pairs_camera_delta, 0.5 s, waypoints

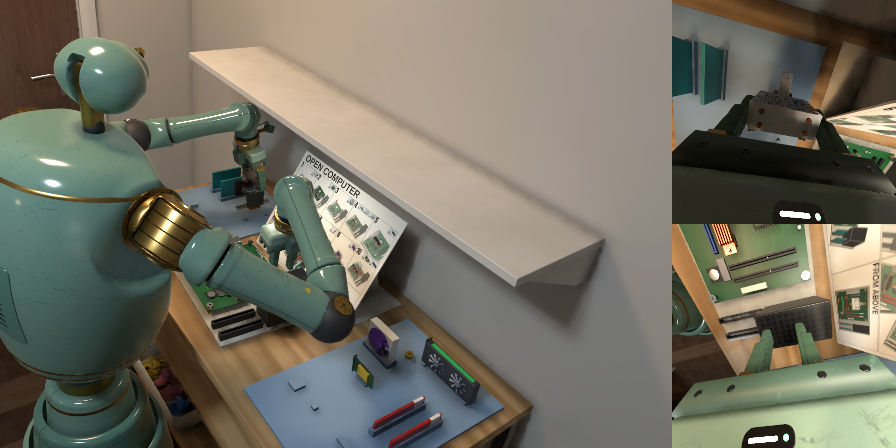R -126 97 1349, -19 77 61, 83 -20 51, 33. L -237 -129 1709, 6 77 64, 59 49 -64, 80. Base. Camera 964, 11 -84 -53

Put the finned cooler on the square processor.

R: position x=+0 y=+0 z=+0 | L: position x=-22 y=+1 z=-60 rotation rx=-0.5 ry=+0.7 rz=+0.6 grip=-10
